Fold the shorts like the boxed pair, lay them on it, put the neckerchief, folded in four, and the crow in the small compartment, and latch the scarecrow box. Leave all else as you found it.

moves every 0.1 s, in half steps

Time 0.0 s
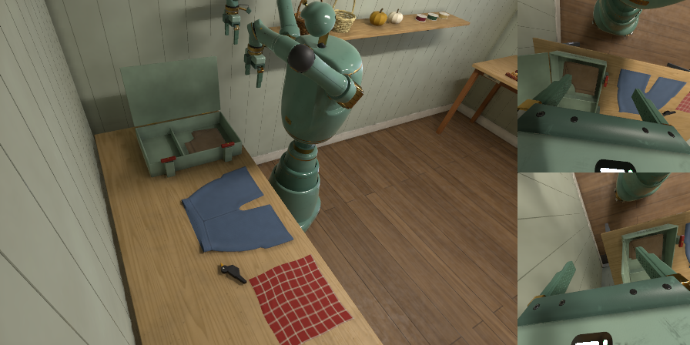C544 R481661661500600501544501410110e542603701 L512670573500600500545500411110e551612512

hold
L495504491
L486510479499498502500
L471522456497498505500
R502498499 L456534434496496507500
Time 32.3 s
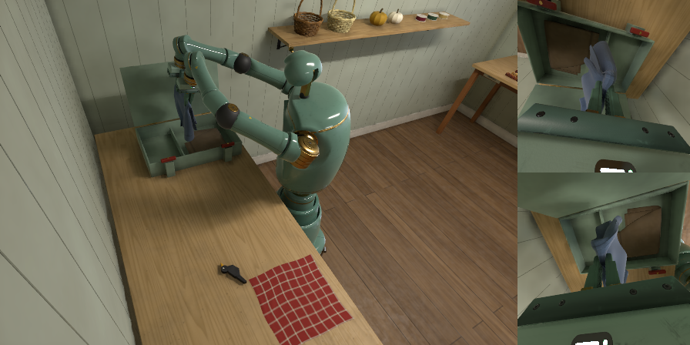C544 R427691573482598501587516547008e498664600 L441692546478597511413486452008e490658481

hold
hold
R502498499 L502498499
hold
hold
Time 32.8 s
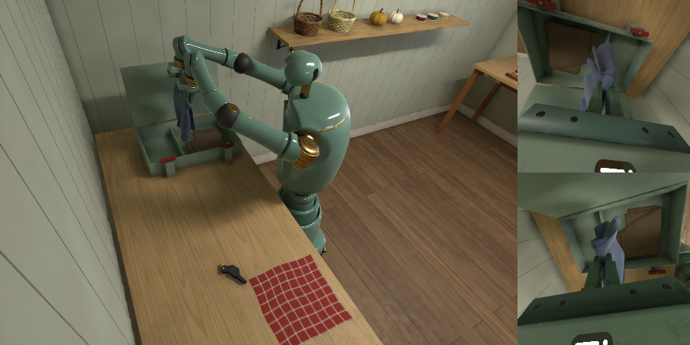C544 R427691573482598501587516547008e498664600 L441692546478597511413486452008e490658481

hold
hold
hold
hold
hold
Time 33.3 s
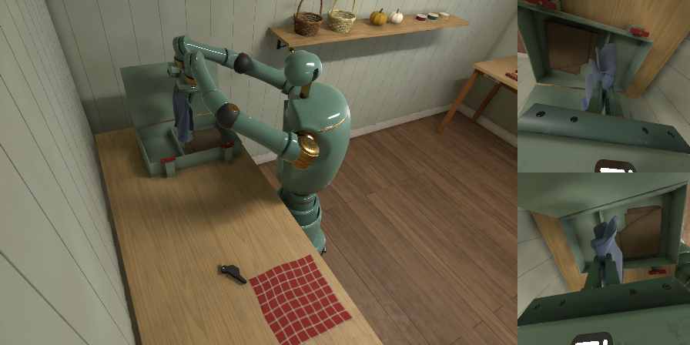C544 R426691573482598501587516547008e498664600 L441692546478597511413486452008e490658481

hold
hold
hold
hold
hold
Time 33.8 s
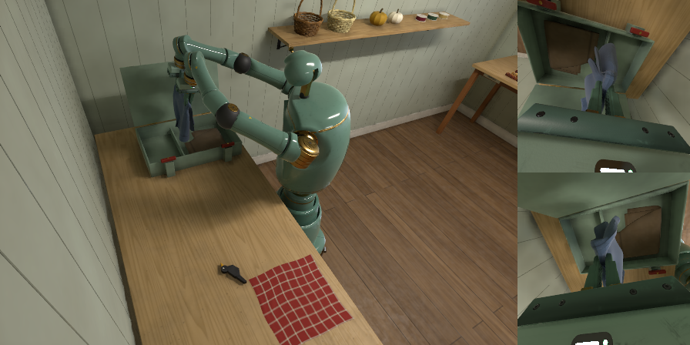C544 R426691573482598501587516547008e498664600 L441692546478597511413486452008e490658481

hold
hold
hold
hold
hold
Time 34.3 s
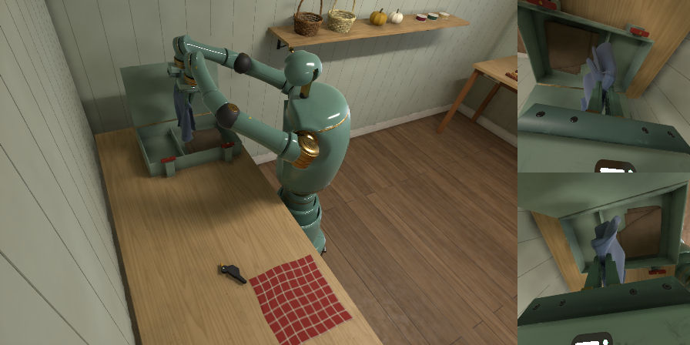C544 R426691573482598501587516547008e498664600 L441692546478597511413486452008e490658481

hold
hold
hold
hold
hold
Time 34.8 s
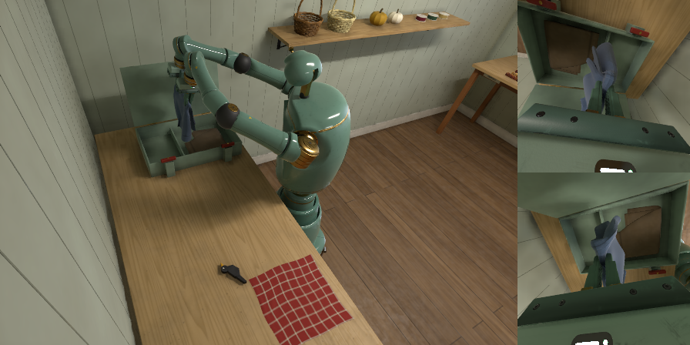C544 R426691573482598501587516547008e498664600 L441692546478597511413486452008e490658481

hold
hold
hold
hold
hold
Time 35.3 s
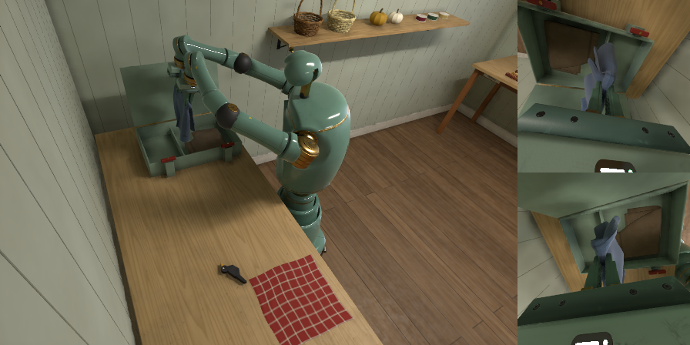C544 R426691573482598501587516547008e498664600 L441692546478597511413486452008e490658481

hold
hold
hold
hold
hold
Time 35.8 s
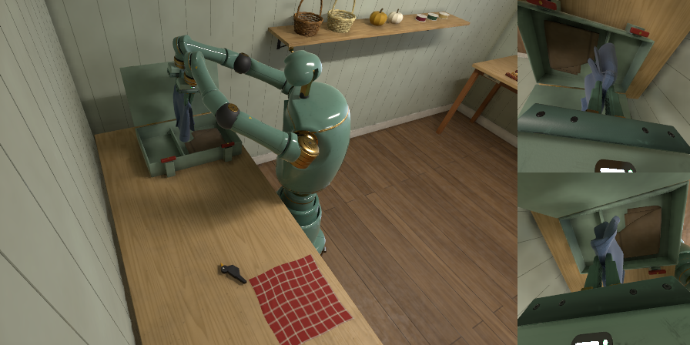C544 R426691573482598501587516547008e498664600 L441692546478597511413486452008e490658481

hold
R498514501 L498512501
R492534502 L494532502
R485562504499500502500 L487558504499500502500
R481580508497500505500 L482576503497500505500
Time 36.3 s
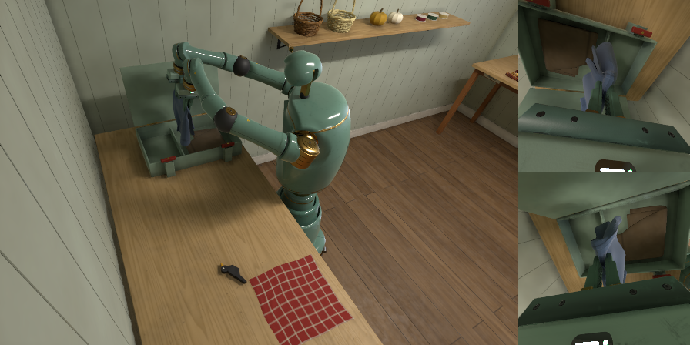C544 R425698574481598500587516547008e497668602 L439699546478597510414485452008e489662481

R484590509497500505500 L485588504497500505500
R486590508497500505500 L489588505497500505500
R493590504498500507500 L495588504498500507500
R499588504498500507500 L503586503498500507500
R509584510496500509500 L512582505496500507500
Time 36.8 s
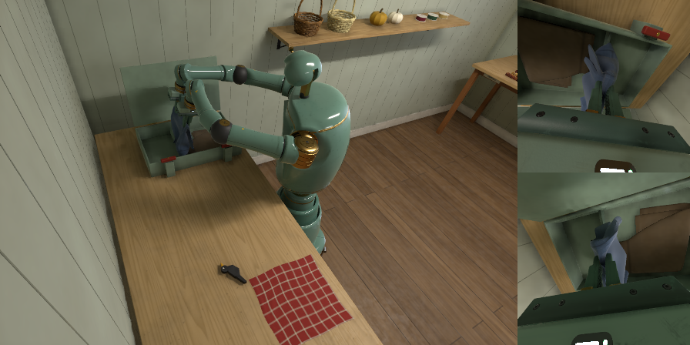C544 R422725575476597497586522546008e496684611 L437725548473596507415479452008e486675480

R518578513496500509500e518550561 L521576508495500510500
R533570520496500509500e527544571 L534568515495498510500
R545562524495500510500 L546562522495498510500
R555554530495500512500 L556554527495500512500
R560550533495500512500 L561550532495500512500
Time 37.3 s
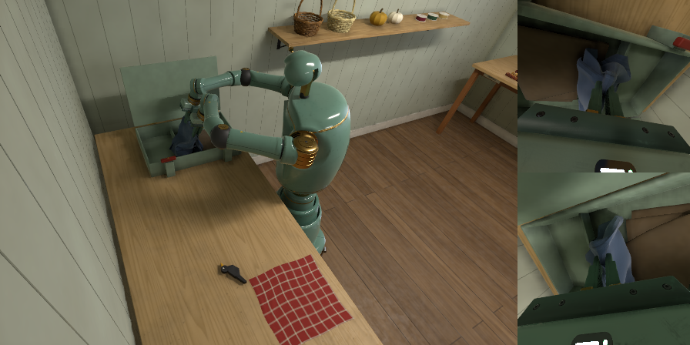C544 R433742581467594493583533545008e504696630 L448742553463593503418469452008e485682482

R562546534495500510500 L563544532495498510500
R564542533494498508500 L563542530494498508500
R564538533496498507500 L563538530496500507500
R561536532498500507500 L563534530496500507500e510502543
R559534531498500507500 L560532528496500507500
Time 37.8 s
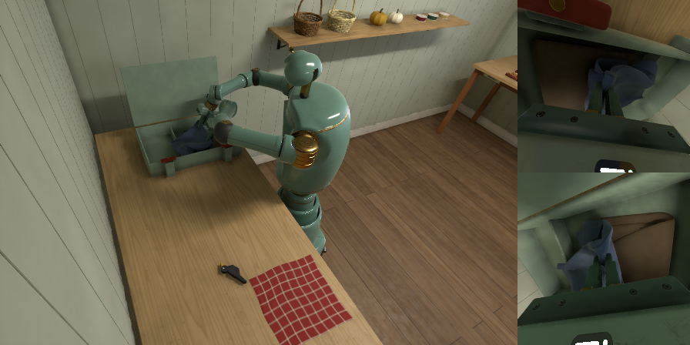C544 R447752589460591489580541545008e519704647 L462752561457590499421461453008e487685492

R556530529497500505500 L558528527497500505500
R554526528 L555526526499500502500
R549524525 L550524523
R547522524500500500500 L547520520
R542520523 L544516521
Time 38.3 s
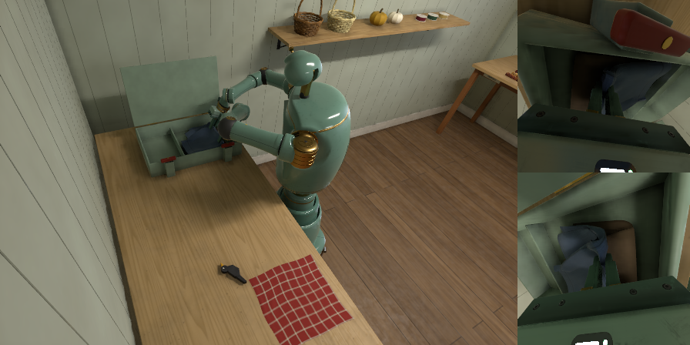C544 R461759595458590487579543544008e531706657 L476760568454589497422458453008e490687502

R535514519 L534512517
R523508514 L524508510
R510504507 L513504502500500500500
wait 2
L502498499
hold
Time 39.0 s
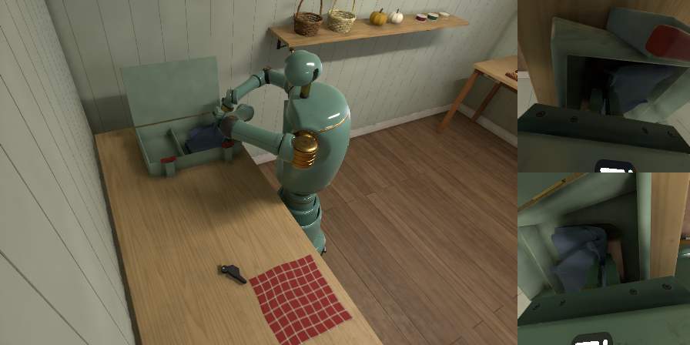C544 R466762598458590487579543544008e536706660 L481762570454589497422458453008e492688506

L502498499500500500508
hold
R498498501501502502513 L502498499500500500514
L502498499500500500511
R502496499500500500514 L500496500500500500505
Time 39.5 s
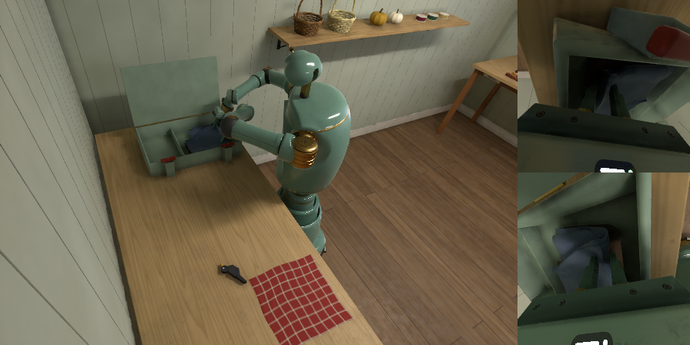C544 R466762598457590488579544544021e536706660 L481762571454589497422458453020e492688506

R504486499 L502486499
R506474500 L506476500
R511462501 L513462500
R513452502501500498500 L515450500499500498500
R510440499504500493500 L509438495502500493500
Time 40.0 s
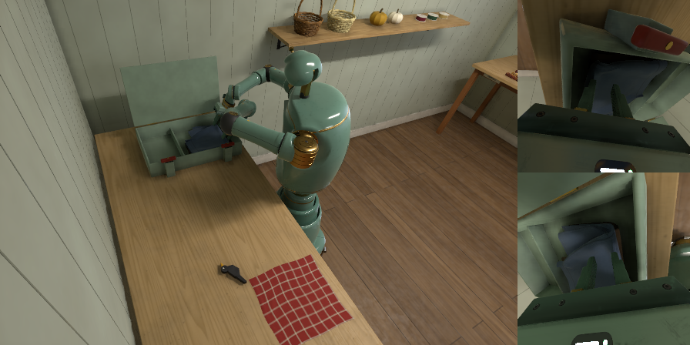C544 R468754599458590488579543544027e537703661 L483754571454589497422459453028e492682506

R505430490507500488500 L503432489507502488500
R498420480511502480500 L496424480511502480500
R497418474513504473500 L492418471513500473500
R504428465511510474500 L487426456511494474500
R514444456506516477500 L487444441508488479500
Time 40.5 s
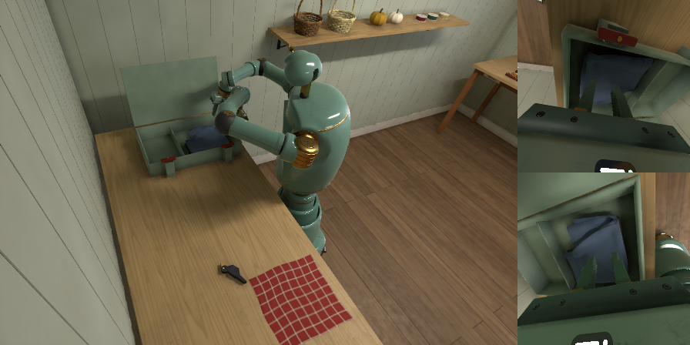C544 R468735594474597497587524544027e524691654 L482734564471596506416478450028e488672490

R527466448501524483500 L486468423506480486500
R537484441498530486500 L483486407503472489500
R542494438497534488500 L482496397502468491500
R544498435495536491500 L482500395502468491500e504496405
R543502433495538491500 L482502397500468492500e509500408
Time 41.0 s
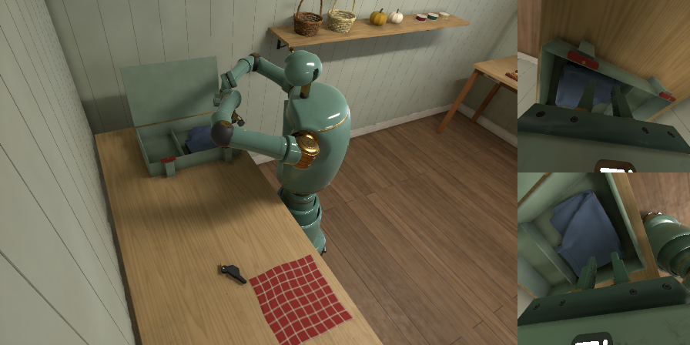C544 R478730578486599501597514517027e513681644 L478730540480598505429489430028e487669466

R542502431495542491500 L482502401500468494500e513500417
R541502428496546493500 L480504410501466496500
R538502424496550495500 L478508419501466496500
R537502418498554494500 L477510428501466496500
R536504415498558494500 L479512435501466498500
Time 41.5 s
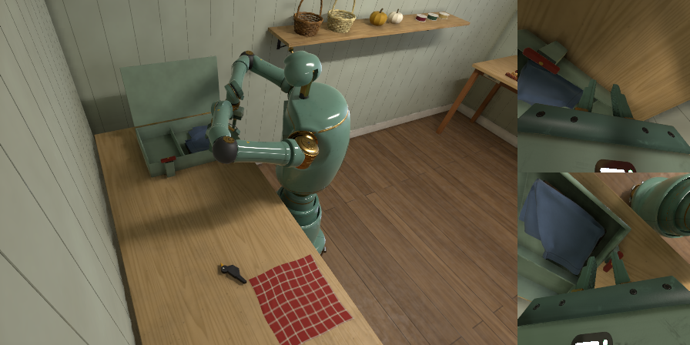C544 R488731558493600503596508473027e504672628 L472731517484599501453493412028e491669446

R535504413498560494500 L478512440504466499500
R535504413496562495508 L476514440504466499508
R535504413497562497500 L476514440504466499500
R536504415499560496500 L476512440502466499500
R537504412499560496500 L476512440502468499500
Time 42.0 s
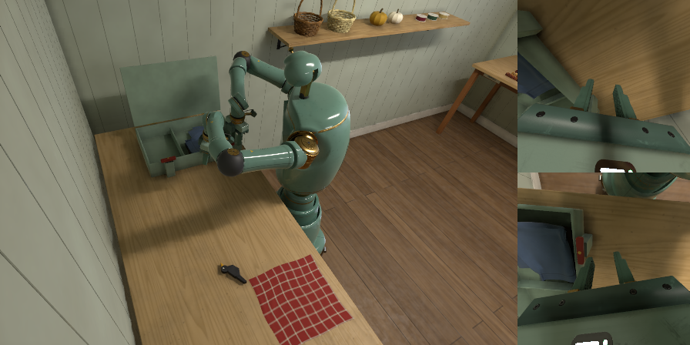C544 R498733535499600505567504426035e499663604 L466735501485599499483497402036e497671434

R535504413497562497500 L477512442502468499500
R534504415496562495500 L477514442504468499500
R533502420496558495500 L478512446504468501500
R525502434497544497500 L483508457502476501500
R516500456498530499500 L490504472500484500500
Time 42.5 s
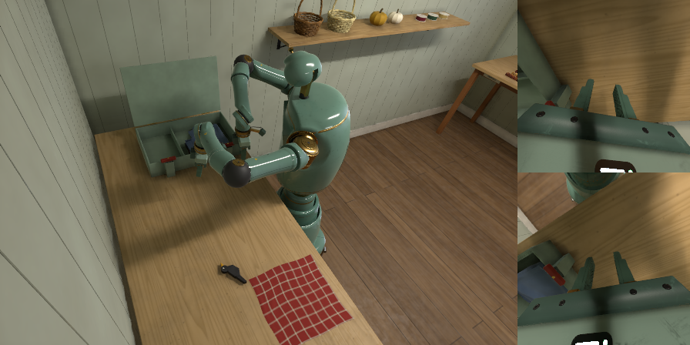C544 R507734514505600503520502402035e501657581 L460738487486599498511500401036e502674425

R508500479 L494502487500492500500
hold
hold
R500498500500500500500
R502498499
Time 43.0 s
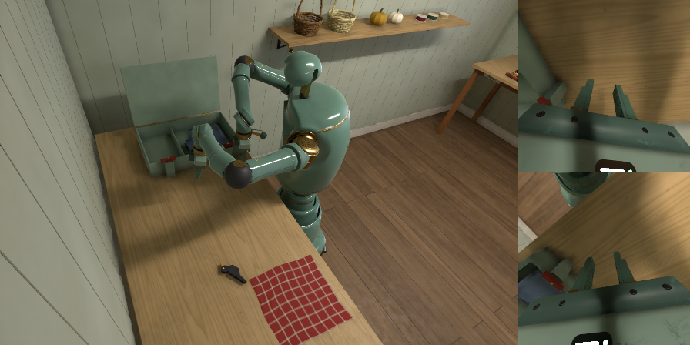C544 R508734511505600502514501401035e502657579 L459739485486599498514500401036e503674424

hold
hold
hold
R501498502 L502498501
hold
L501500502
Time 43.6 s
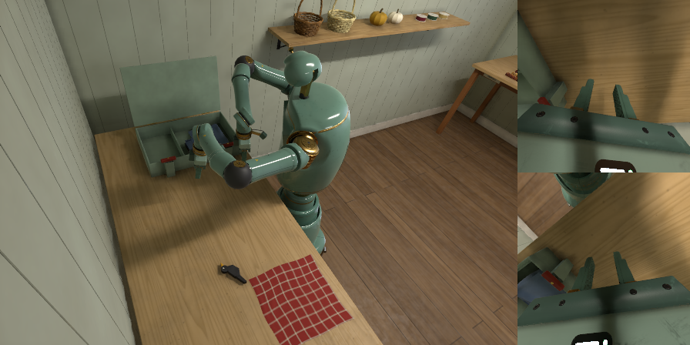C544 R508734511505600502514502401035e502657579 L459739485486599498514500401036e503674424

L501500502
hold
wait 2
B498503501
B496507502
B495510503
